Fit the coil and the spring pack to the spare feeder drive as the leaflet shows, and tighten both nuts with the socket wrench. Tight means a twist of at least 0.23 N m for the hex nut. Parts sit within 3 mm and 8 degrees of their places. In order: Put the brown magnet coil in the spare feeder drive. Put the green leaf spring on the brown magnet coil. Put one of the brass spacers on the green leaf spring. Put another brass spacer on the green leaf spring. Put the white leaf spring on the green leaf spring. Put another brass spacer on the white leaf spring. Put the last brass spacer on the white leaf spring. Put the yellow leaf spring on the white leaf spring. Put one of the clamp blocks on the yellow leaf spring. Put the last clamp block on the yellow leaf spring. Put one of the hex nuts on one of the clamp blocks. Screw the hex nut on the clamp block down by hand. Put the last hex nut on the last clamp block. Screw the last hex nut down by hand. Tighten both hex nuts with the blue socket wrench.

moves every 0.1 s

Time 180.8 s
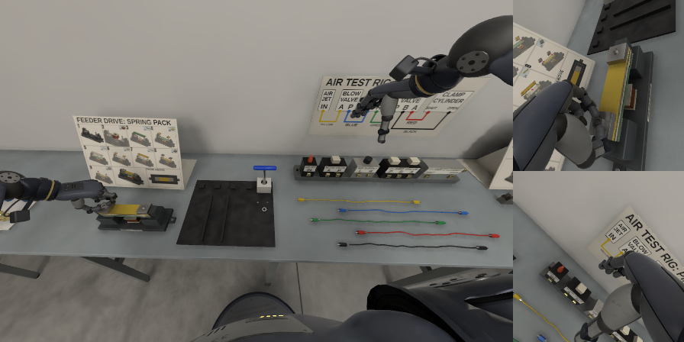C549 R575566350500600500483500599096t515488623i521606624m504606625r487607622l472604602e629522262 L367634327500600501413501450005t519468606i518440608m506455563r490458556l478458551e365576244

L501502501499557501500e522503562
L501502501499557501500
L501501500498557501500
L501501500498557501500
L501501500499551501500t499497499i501504499
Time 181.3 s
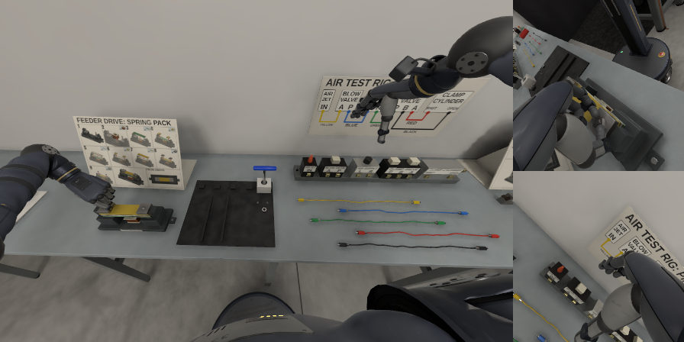C549 R575567350500600500483500599096t515488623i521606624m504606625r487607622l472604602e629522262 L368635327501600501413500550005t519468606i518440608m506455563r490458556l478458551e378575273

L501501500499540501500t499500500i500501500e513491521
L500501500499527501500t499501500i500499500
L500501500499513501500t499503500i500497500
Lt499504501i499496500
Lt499504500
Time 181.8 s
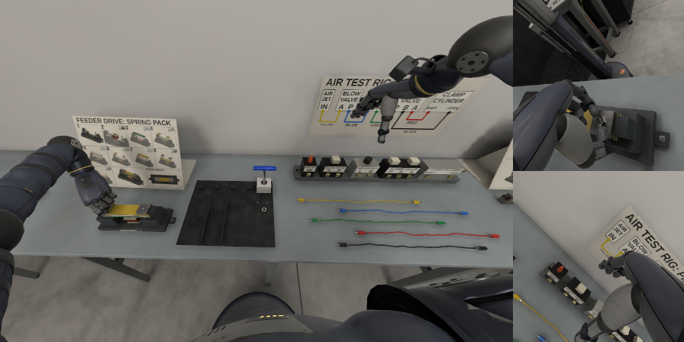C549 R575567350500600500483500599096t515488623i521606624m504606625r487607622l472604602e628522262 L368634327501600501441500581009t520470607i518438608m506455563r490458556l478458551e382573278

L499500499499500501500i499496500
L499500499499499501500t499504500i499495500m500501503r500501502l500501502
L500498500500497500500t499501500i499495500m500500506r500501504
L500497500500494500500m500500506r500503505l501502506
L500497500500491500500i500499500m500500506r500501506l500501503
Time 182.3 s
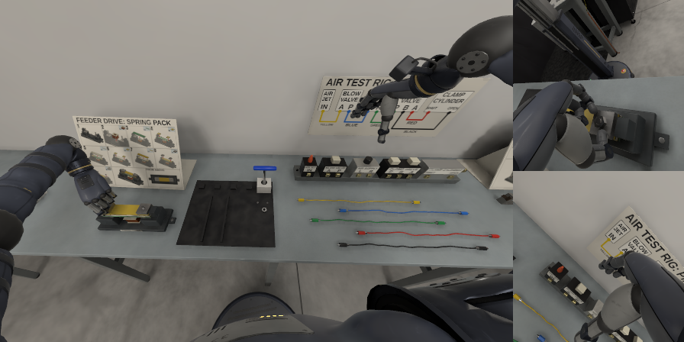C549 R575567350500600500483500599096t515488623i521606624m504606625r487607622l472604602e629522262 L368634327500600500438500578016t518474607i517431608m506455568r490459559l478459554e382573278

L500498499500490500500t499500500i500501500m500501505
L499498499500489500500i500502500m500501504r500499503l501501503
L499497500500489500500m500501503r500500502
L500497500500489500500m500500502r500500502
L500498500501489500500r500500502l500500502
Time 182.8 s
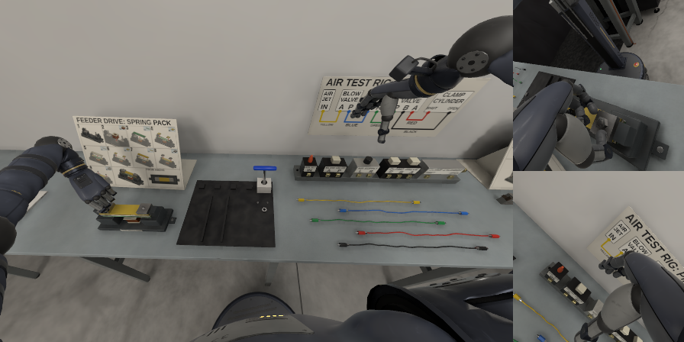C549 R575567350500600500483500599096t515488623i521606624m504606625r487607622l472604602e629522262 L368633327500600500423500564014t517474607i517432608m506457574r490460565l479461559e380573275

L500498500501489500500l500500501
L500497499500489500500
L500497500500489500500e494497493
L500498500500489500500
L500498500500489499500
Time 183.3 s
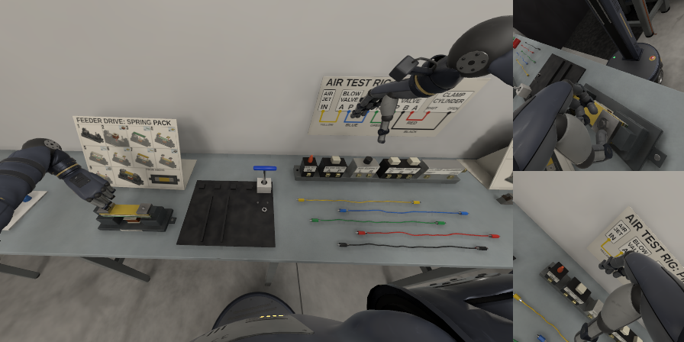C549 R575567350500600500483500599096t515488623i521606624m504606625r487607622l472604602e629522262 L368631327499600500412499547014t517474607i517432608m506457574r490459566l479461560e377572271

L500498500500489499500
L500497499500489500500
L500497499500489500500
L500497500501489500500
L500498500500489500500
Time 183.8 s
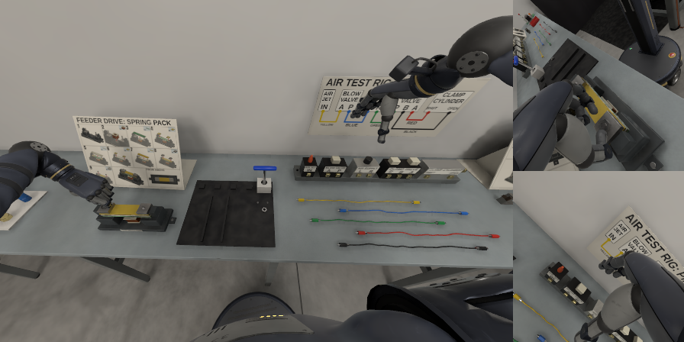C549 R575567350500600500483500599096t515488623i521606624m504606625r487607622l472604602e629522262 L368630327500600500405500530014t517474607i517432608m506457574r490459566l479461560e374573266

L501498500500489500500
L501498500500489500500
L501498500500490500500
L501498500501489500500
L502497500501489499500
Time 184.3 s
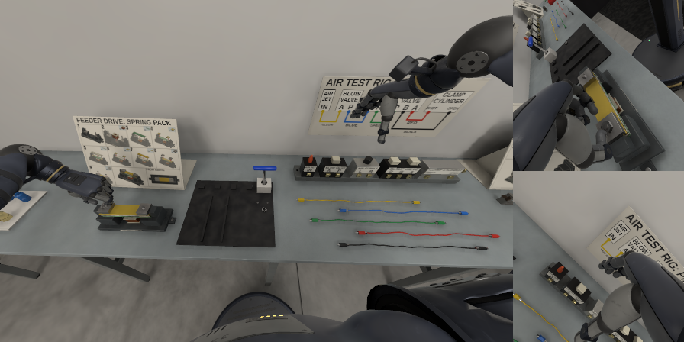C549 R575567350500600500483500599096t515488623i521606624m504606625r487607622l472604602e629522262 L369629327499600500400499508014t517474607i517432608m506457574r490459566l479461560e371573260

L502498499500489499500
L503498500500490500500
L512499501500489500500
L529500501500487500500e491496479
L544500501500486500500
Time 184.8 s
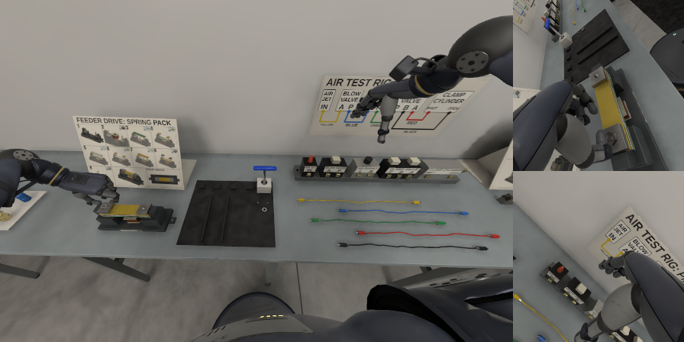C549 R575567350500600500483500599096t515488623i521606624m504606625r487607622l472604602e629522262 L375628327500600500401500487015t517474607i517432608m506457574r490459566l479461560e367573252

L552501502501486500500
L555502502501486499500
L555502502500485499500
L555503503500485499500
L554504503501485499500
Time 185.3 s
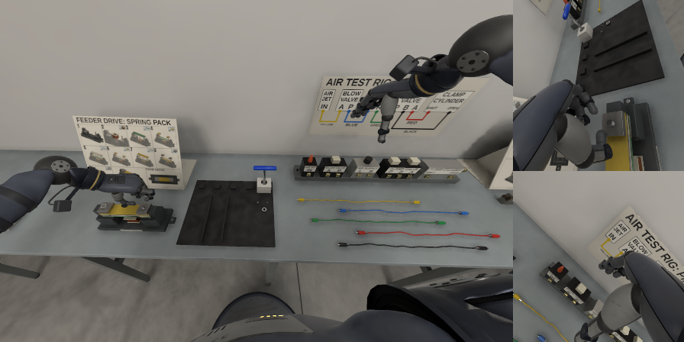C549 R575566350500600500483500599096t515488623i521606624m504606625r487607622l472604602e629522262 L401629328499600500407499463015t517474607i517432608m506457574r490459566l479461560e365573245

L554505503501486499500
L554506503500486500500e504504511
L555507502500485500500
L555507503501485499500
L555507503501485499500
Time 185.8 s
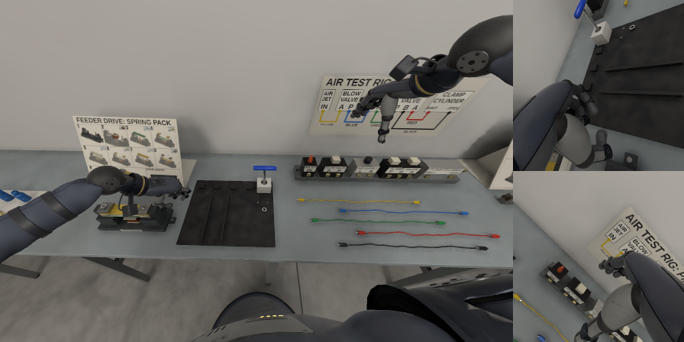C549 R575567350500600500483500599096t515488623i521606624m504606625r487607622l472604602e628522262 L433633330499600500422500437015t517474607i517432608m506457574r490459566l479461560e368577251

L554507502500485499500
L554507502500485500500
L554507502500485500500
L554507503500485500500
L554507503500485500500
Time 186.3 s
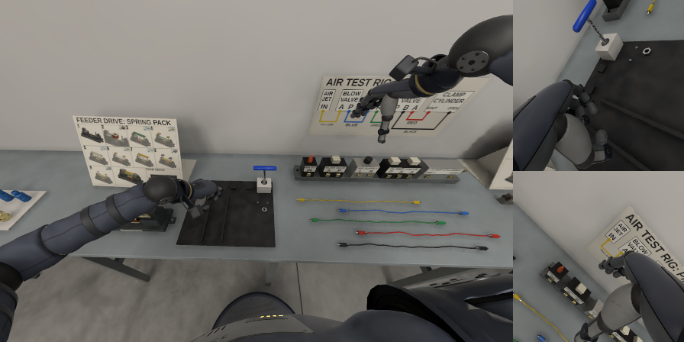C549 R575566350500600500483500599096t515488623i521606624m504606625r487607622l472604602e629522262 L462637331500600500442500419015t517474607i517432608m506457574r490459566l479461560e381590266

L554507503501485500500
L554507503501485500500
L554508503500485500500e551523526
L554508503500485500500e554519524
L551507502501486500500e555517519
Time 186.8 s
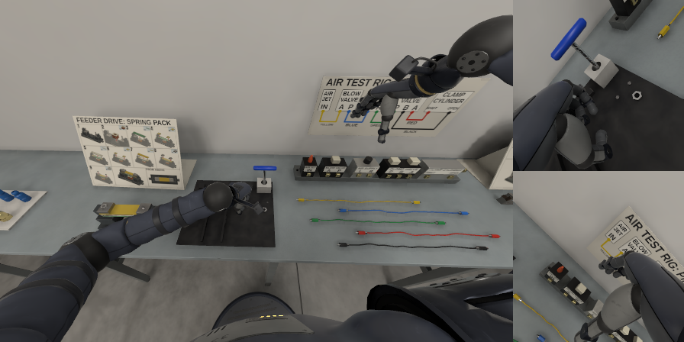C549 R575567350500600500483500599096t515488623i521606624m504606625r487607622l472604602e629522262 L491641333500600500467500406015t517474607i517432608m506457574r490459566l479461560e408604281

L546506501500486500500e552514514
L535507501500489500500
L521511501
L510511501
L503506500
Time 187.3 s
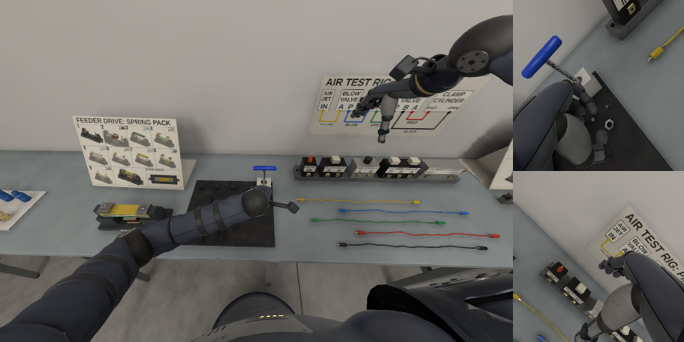C549 R575567350500600500483500599096t515488623i521606624m504606625r487607622l472604602e628522262 L507646333500600500481500402015t517474607i517432608m506457574r490459566l479461560e426609284

hold
hold
hold
hold
hold
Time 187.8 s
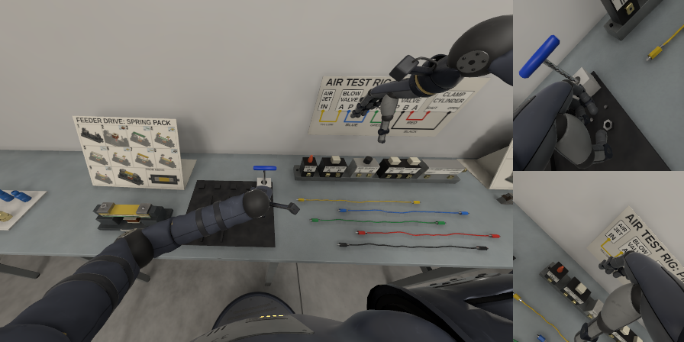C549 R575567350500600500483500599096t515488623i521606624m504606625r487607622l472604602e628522262 L508646333500600500481500402015t517474607i517432608m506457574r490459566l479461560e426609284

L498500500
hold
hold
hold
L500507502
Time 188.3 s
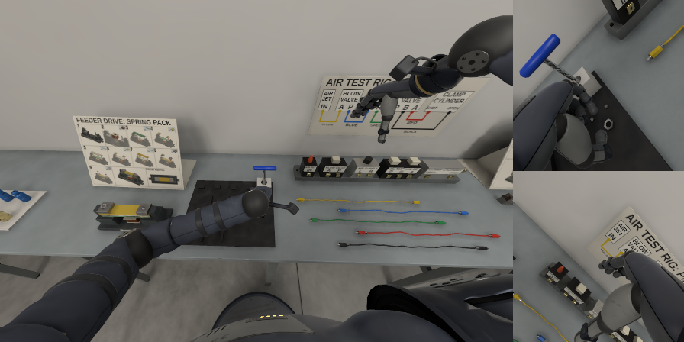C549 R575566350500600500483500599096t515488623i521606624m504606625r487607622l472604602e628522262 L507646333500600500481500402015t517474607i517432608m506457574r490459566l479461560e426609284

L500514504
L500520504
L499521503
L499517501
L500512500
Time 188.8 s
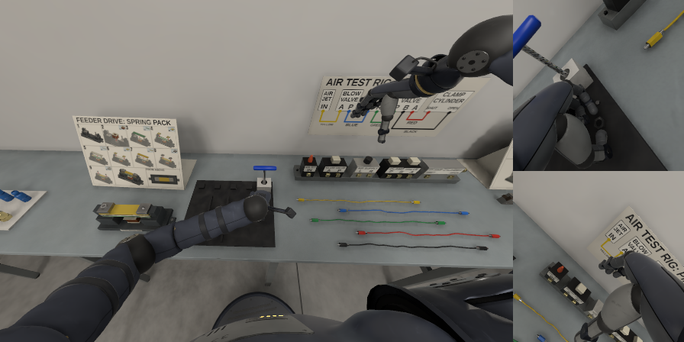C549 R575566350500600500483500599096t515488623i521606624m504606625r487607622l472604602e628522262 L507656335500600500481500402015t517474607i517432608m506457574r490459566l479461560e426612281

hold
L500502500
hold
Lt500495500i500505500
hold
hold
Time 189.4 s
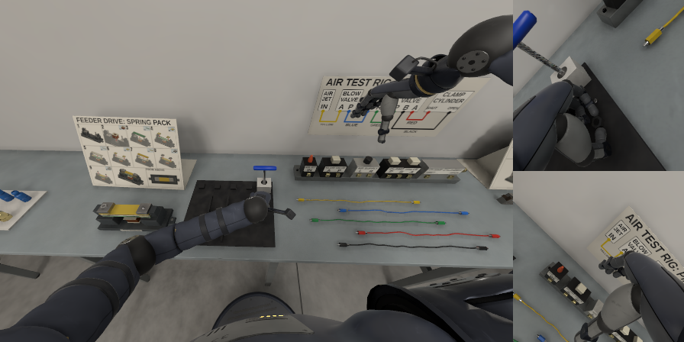C549 R575566350500600500483500599096t515488623i521606624m504606625r487607622l472604602e628522262 L507657335500600500481500402009t517470607i518436608m506457574r490459566l479461560e426612281

Li500505500
Lt500499500i500505500
Lt500498500
Lt500501499i500501499
Lt501498498i501503498m500500499r500500499l500500499
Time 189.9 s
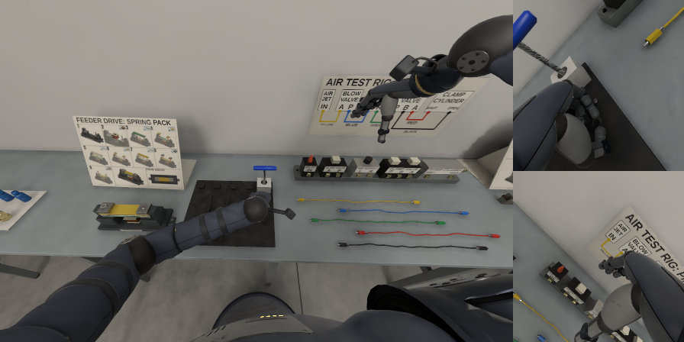C549 R575566350500600500483500599096t515488623i521606624m504606625r487607622l472604602e628522262 L507657335500600500481500402006t517470607i518440608m506457574r490459566l479461560e426612281

Lt501495497i501505497m500500497r500500497l500500497
Lt501493497i501507497l501500497
Lm500500497r500500497
Lt500493497i501508497m500500497r500500497l501499497
Lm500500497
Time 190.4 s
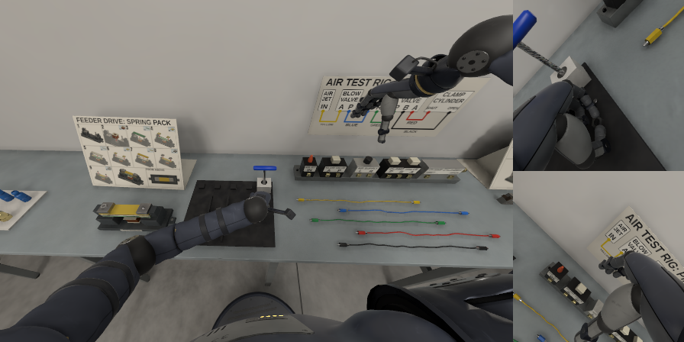C549 R575566350500600500483500599096t515488623i521606624m504606625r487607622l472604602e628522262 L507657335500600500481500402004t518468606i518440608m506456570r490460562l479461556e426612281

Lm500500497r500500497
Lm500500497r500500497l500500498
hold
Lm500500497r500499497l500500498
L500496500
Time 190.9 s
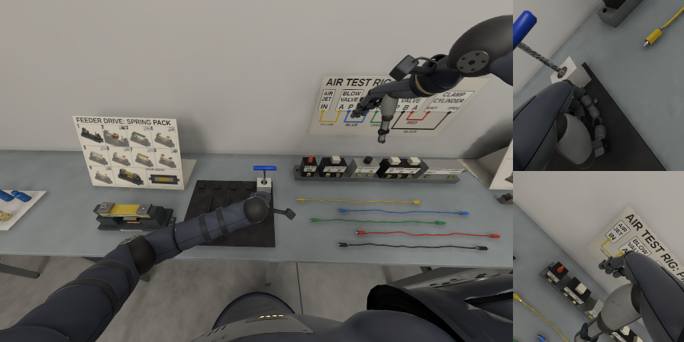C549 R575566350500600500483500599096t515488623i521606624m504606625r487607622l472604602e628522262 L507657335500600500481500402004t518468606i518440608m506456566r490459558l479460553e426612281

L500489500
L498481500i502509496m500499498r499499499l500499499e496493506
L493476499e492491507
L485478498500496500500e488493503
L478485498500491500500m500499499r500499499l500499499
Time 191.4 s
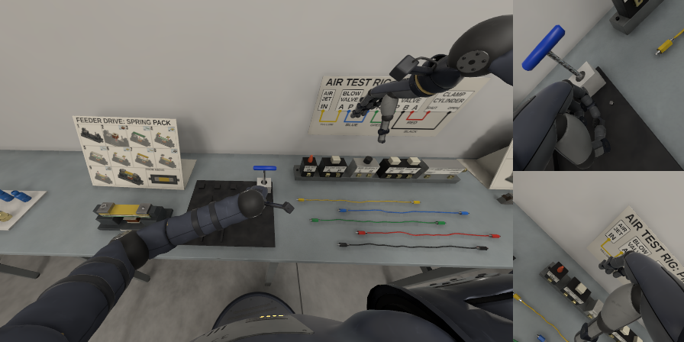C549 R575567350500600500483500599096t515488623i521606624m504606625r487607622l472604602e628522262 L503647334500600500485500401005t518468606i519440608m506455563r490458557l478459551e423609283

L469490497500487500500
L459491496500484500500
L451491495500482500500
L449491495499482500500e471498486
L448491495499482500500e471496486
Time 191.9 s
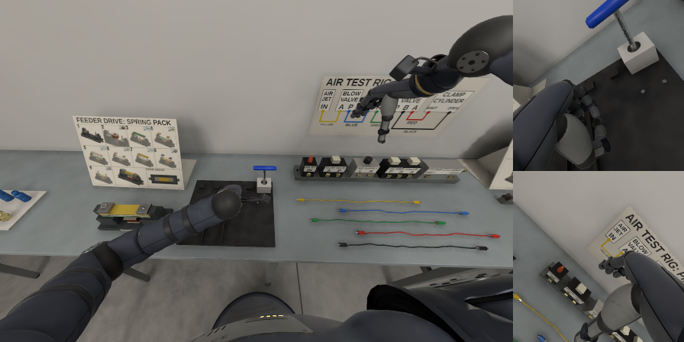C549 R575566350500600500483500599096t515488623i521606624m504606625r487607622l472604602e629522262 L479642332501600500515500401005t518468606i519440608m506455562r490457556l478458551e411610277

L449491495500482501500e473496485
L449492495500482501500e474495484
L449491495500482500500e475494484
L449491495499482500500e476494483
L449491495499482500500e477493483
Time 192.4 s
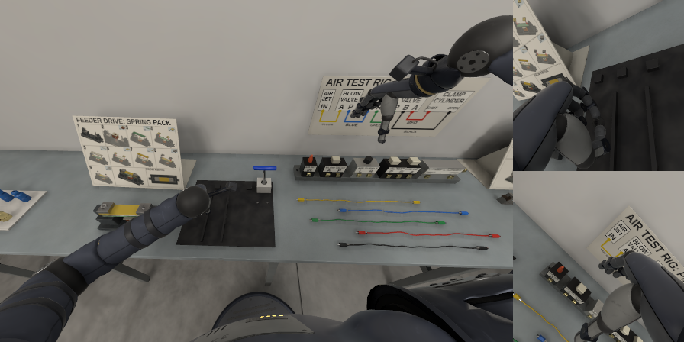C549 R575566350500600500483500599096t515488623i521606624m504606625r487607622l472604602e629522262 L452637330501600500547500412005t518468606i519440608m506455562r490457556l478458551e396607268

L449491495500482501500e478491483
L450491495500482501500e478491483
L450491495500482500500e479490483
L449491495500482500500e480489483
L449491495499482500500e482488483
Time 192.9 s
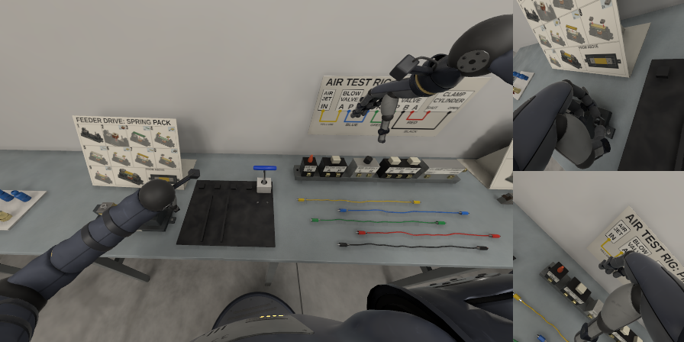C549 R575566350500600500483500599096t515488623i521606624m504606625r487607622l472604602e629522262 L424632327501600501574500433005t518468606i519440608m506455562r490457556l478458551e384602258

L449491495499482501500e483487484
L452491496500483501500
L456492496500484500500
L466496496500487500500
L480502498500493501500
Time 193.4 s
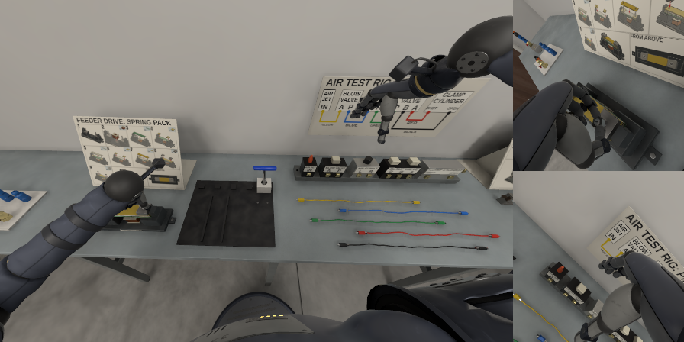C549 R575567350500600500483500599096t515488623i521606624m504606625r487607622l472604602e629522262 L402629325500600500590500456005t518468606i519440608m506455562r490457556l478458551e377596250

L492504500500492501500
L499503500500483500500e505500514
L502501501500478500500e496477525
L501500501500477500500e488456530
L498500500500477500500e490453529
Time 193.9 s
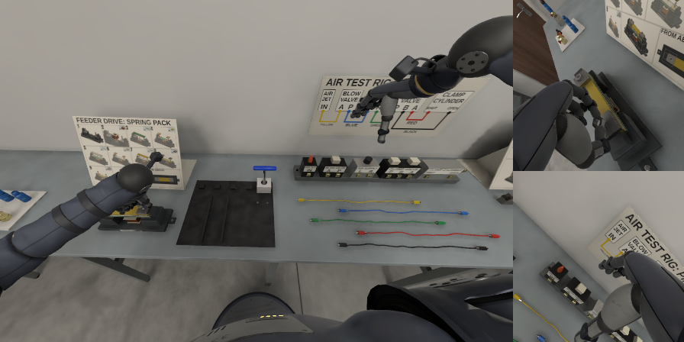C549 R575567350500600500483500599096t515488623i521606624m504606625r487607622l472604602e628522261 L401630325500600501599500487005t518468606i519440608m506455562r490457556l478458551e375587258

L498500499499477500500e496461526
L499499499499477499500e502469524
L500499500500476499500e504474521
L501499500500476500500t501494497i501509494e506477520
L501501500500483500500e504485513
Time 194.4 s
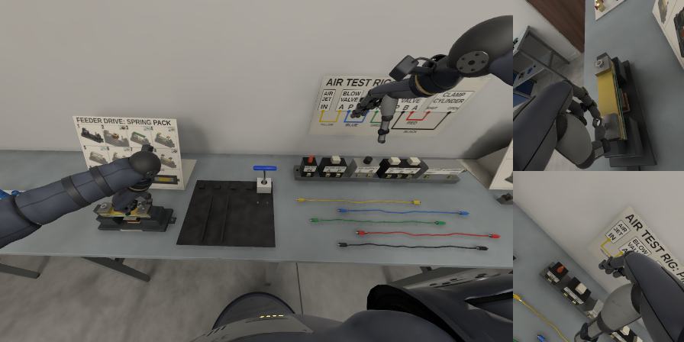C549 R575567350500600500483500599096t515488623i521606624m504606625r487607622l472604602e629522262 L401630325499600501595500530005t518468607i518440608m506455562r490457556l478458551e376571270

L501504499
hold
Le500496501
hold
hold
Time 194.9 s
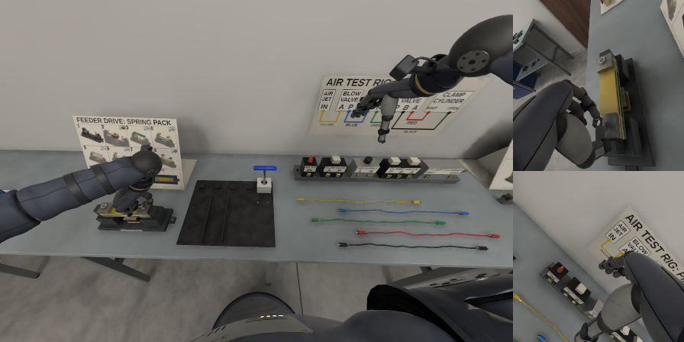C549 R575566350500600500483500599096t515488623i521606624m504606625r487607622l472604602e629522262 L401631325500600501595500532005t519468607i518440608m506455562r490457556l478458551e376569272

hold
hold
L500501500
L499502500e500497501
L500503500t499495498i502508496e500494502
L500503500e500494502
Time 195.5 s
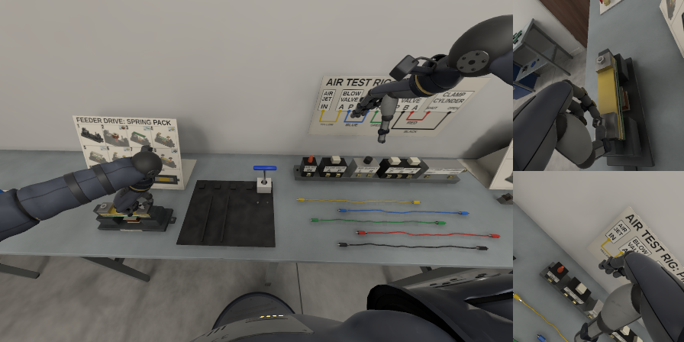C549 R575566350500600500483500599096t515488623i521606624m504606625r487607622l472604602e629522262 L401632325500600501595500532005t519468607i518440608m506455562r490457556l478458551e376567272

L500504499
L500504500
hold
hold
hold
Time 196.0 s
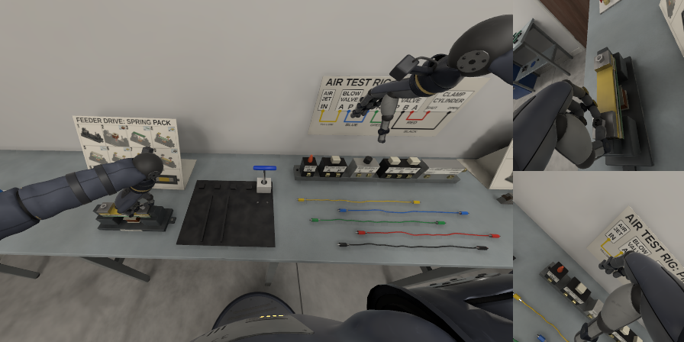C549 R575566350500600500483500599096t515488623i521606624m504606625r487607622l472604602e628522262 L401633325500600501595500532005t518468607i519441608m506455562r490457556l478458551e376567273

L499501499499511500500
L499501500499524500500
L498501500500537499500
L498501500500547499500e482488472
L499501500500552500500
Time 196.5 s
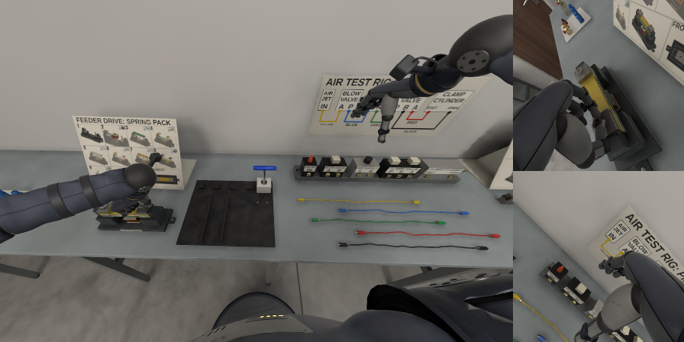C549 R575566350500600500483500599096t515488623i521606624m504606625r487607622l472604602e628522262 L400633325500600500600500492005t518468607i519441608m506455562r490457556l478458551e371564265

L499501501501553500500
L499501501501553500500e482488456
L500501501500553500500
L500501501500553500500
L500501501501552500500
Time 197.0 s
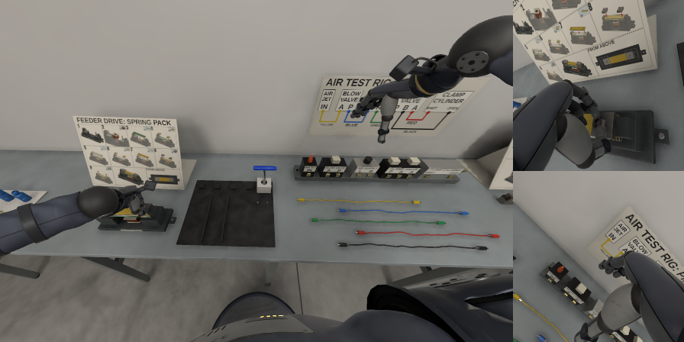C549 R575567350500600500483500599096t515488623i521606624m504606625r487607622l472604602e629522262 L400633326500600499541499409005t518468607i519441608m506455562r490457556l478458551e362558244

L500501500501545500500e495492475
L501501500500537499500
L501501500500534499500
L501501500501532500500
L500501500501529500500
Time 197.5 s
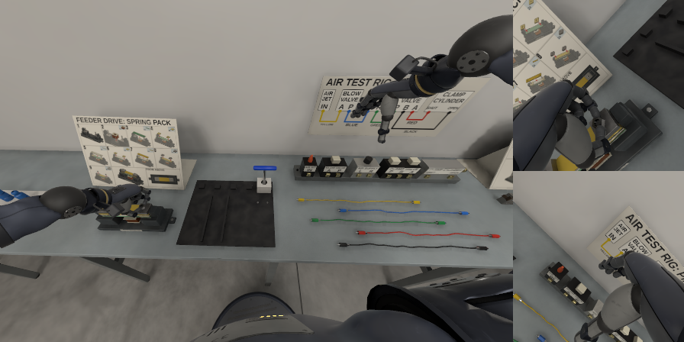C549 R575566350500600500483500599096t515488623i521606624m504606625r487607622l472604602e629522262 L401633326500600500472500404005t518468607i519441608m506455562r490457556l478458551e361555236

L500501500500528500500
L500501500500529500500
L500501500500532500500
L500501500500534500500
L501501500500537500500
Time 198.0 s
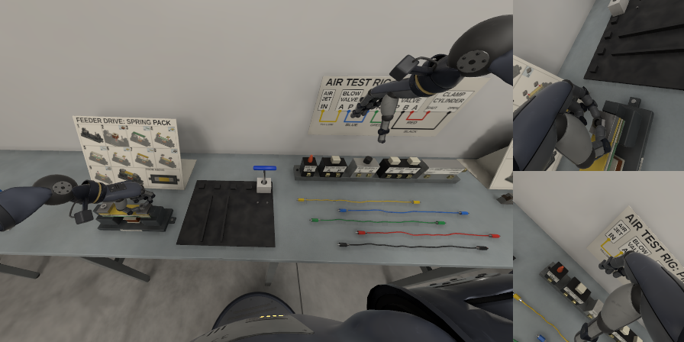C549 R575566350500600500483500599096t515488623i521606624m504606625r487607622l472604602e628522262 L401633326500600500425500434005t518468607i519441608m506455562r490457556l478458551e362556242

L501501500500543500500
L501501500500549500500
L501502499500552500500
L501502499500553500500i500506496e518504543
L501501499500553501500
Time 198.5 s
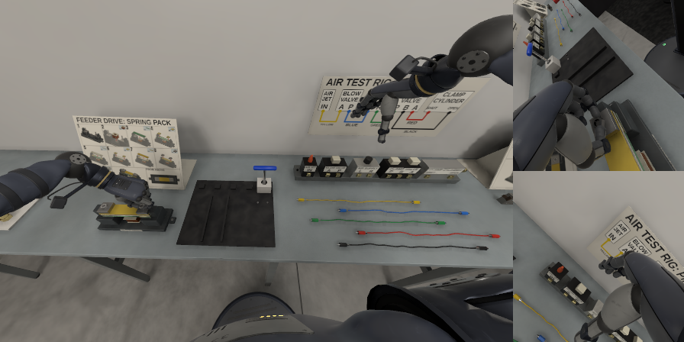C549 R575566350500600500483500599096t515488623i521606624m504606625r487607622l472604602e629522262 L402633326501600501400501506005t518468607i519441608m506455562r490457556l478458551e368560260

L501501499500553501500
L501501498500553501500e523499539
L500501498499553502500
L500501498500553502500
L500501498500551501500t500496498i501504498
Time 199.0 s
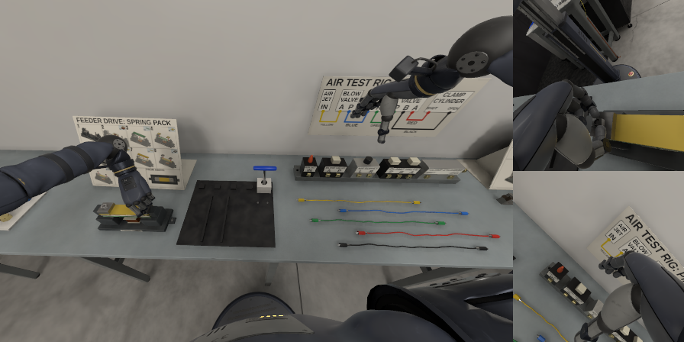C549 R575567350500600500483500599096t515488623i521606624m504606625r487607622l472604602e629522261 L402634325501600501458500591005t518468607i518441607m506455562r490457556l478458551e379560277

L500501498500541501500t500499500i500501500e511494514
L499501499500529502500t500501500i500499500
L499501499500516502500t499503500i499498500
Lt499504501i499496500
Lt499505501i499496500
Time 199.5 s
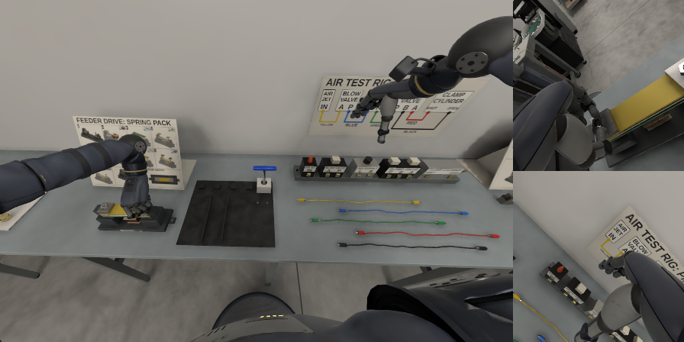C549 R575567350500600500483500599096t515488623i521606624m504606625r487607622l472604602e628522262 L402634325500600500502500600008t519470607i518439607m506455562r490457556l478458551e382559282

Lt499503500
Lt500501499i500497500m500501504r500502502l500501501
L500499501t500499499m500501506r500502506l501502505
L500498502500497500500t500499499r500500505l500502504
L500498502500487500500m500500506r500501504l501501506
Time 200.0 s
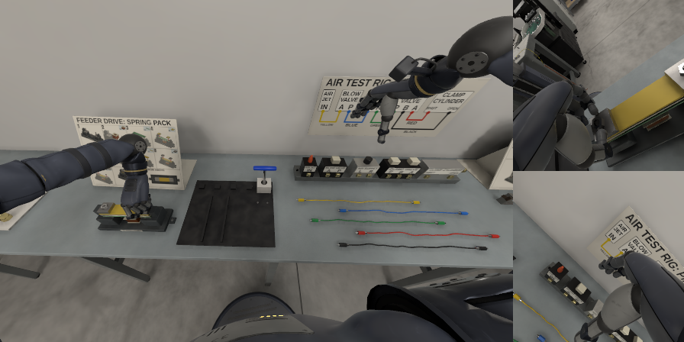C549 R575567350500600500483500599096t515488623i521606624m504606625r487607622l472604602e629522262 L402634325500600500502500600013t518473607i518434607m506456567r490459560l478460553e382559282

L500499501500475500500m500500505r500500502
L500500500500462500500t499500500m500501505r500500502l501500504
L499501500500452500500r500500502l500500502e486503483
L499500500500448500500r500500502
L499499501501447499500m500500501r500500502l500500501
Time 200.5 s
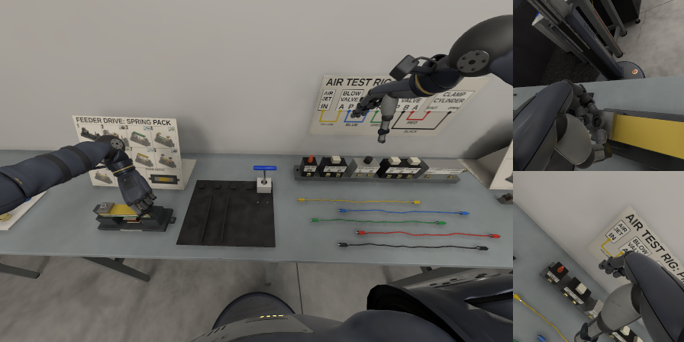C549 R575566350500600500483500599096t515488623i521606624m504606625r487607622l472604602e629522261 L402633326499600500435500576013t517473606i518434607m506457574r490459564l479461559e377560275

L499499500501447499500r500500502e476499462
L499500500500446499500
L500499500500446500500
L499500500501447500500e481493455
L499499500501447500500
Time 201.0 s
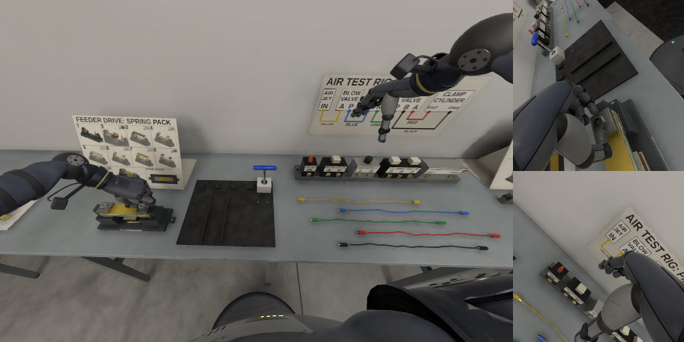C549 R575566350500600500483500599096t515488623i521606624m504606625r487607622l472604602e629522262 L401633326499600499401499487013t517473606i518434607m506457574r490459566l479461560e366559254

L500499499501448499500
L500500499501456499500e491490467
L500499499501464500500
L500499500501467500500
L501500500501469500500
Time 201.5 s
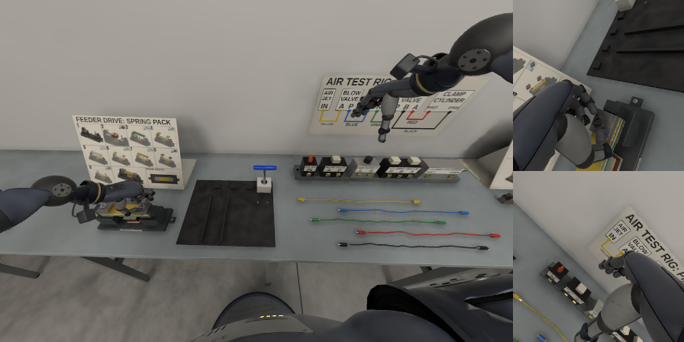C549 R575566350500600500483500599096t515488623i521606624m504606625r487607622l472604602e628522262 L401633326500600499439499421013t517473606i518434607m506457574r490459566l479461560e361555239

L501500499500471500500
L501499499500471500500
Re501500500 L501500499500470500500e500509494
L500500500500467500500e501516497
L499501500500464500500e501516502
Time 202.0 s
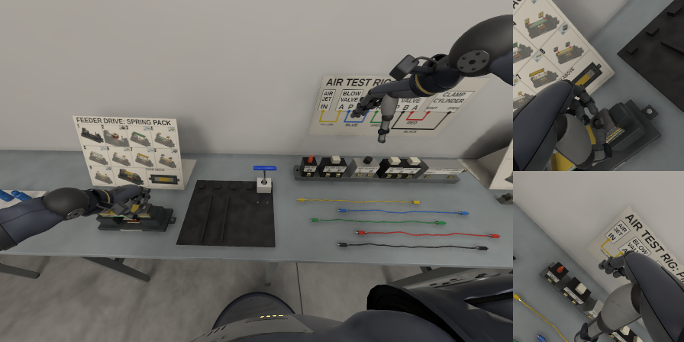C549 R575567350500600500483500599096t515488623i521606624m504606625r487607622l472604602e629522262 L401634325500600499491499400013t517473606i518434607m506457574r490459566l479461560e361558236

L499500501501460500500
L499499500501453500500
L500499500500448500500
L501500500500446500500
L501500500499451501500t500495500i500504501
